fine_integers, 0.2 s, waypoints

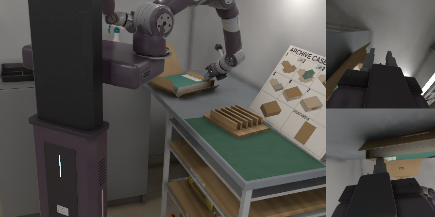R 540 -251 62, 50 61 -61, -81 57 -9, 0. L 629 76 234, 74 -61 -28, 15 -26 95, 35. Base. Camera -1028 -681 552, 86 35 -38, 40 -92 5
54036,-25111,6188,-10827,19861,4231,0,62896,7649,23436,17704,7205,6818,3511,0,0,0

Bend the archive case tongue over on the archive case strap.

54112,-25141,5816,-10833,19937,4217,43,63691,9267,21448,16514,9060,5346,4011,0,1,1
